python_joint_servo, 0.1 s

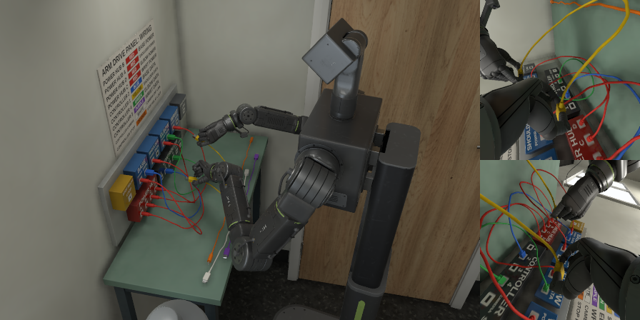R joints 16 39 -19 109 63 -40 -93, 576 -186 1061, 89 1 -45, -1 100 0, 6, tips 15 26 90, 16 51 92, 5 38 53, -9 36 47, -18 35 43. L joints 22 9 -52 102 -13 -55 -28, 535 -43 990, 77 28 -57, -34 94 1, 6, tips 14 -26 91, 16 -50 92, 5 -38 52, -9 -36 47, -18 -35 43. Torso joints 855. Base. Camera -73 1001 1975, 30 -74 -60, -93 -38 0
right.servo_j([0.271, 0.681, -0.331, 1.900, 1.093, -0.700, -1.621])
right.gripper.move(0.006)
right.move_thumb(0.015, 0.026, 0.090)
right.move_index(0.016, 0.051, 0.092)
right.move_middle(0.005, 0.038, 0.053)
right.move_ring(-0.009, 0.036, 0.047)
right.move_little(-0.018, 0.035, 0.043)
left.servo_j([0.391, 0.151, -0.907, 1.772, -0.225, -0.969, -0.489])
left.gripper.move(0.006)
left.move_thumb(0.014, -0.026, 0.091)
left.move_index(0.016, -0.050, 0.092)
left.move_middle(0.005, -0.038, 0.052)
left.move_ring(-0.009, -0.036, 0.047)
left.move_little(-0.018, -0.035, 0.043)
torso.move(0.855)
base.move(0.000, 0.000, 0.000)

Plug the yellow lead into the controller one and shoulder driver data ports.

right.servo_j([0.511, 0.589, -0.488, 1.714, 1.208, -0.859, -1.683])
right.gripper.move(0.000)
right.move_thumb(0.017, 0.042, 0.082)
right.move_index(0.018, 0.036, 0.083)
right.move_ring(-0.009, 0.035, 0.047)
left.servo_j([0.543, 0.082, -0.937, 1.470, -0.013, -0.783, -0.561])
left.gripper.move(0.000)
left.move_thumb(0.017, -0.043, 0.081)
left.move_index(0.018, -0.035, 0.083)
left.move_ring(-0.009, -0.036, 0.046)
left.move_little(-0.018, -0.035, 0.042)
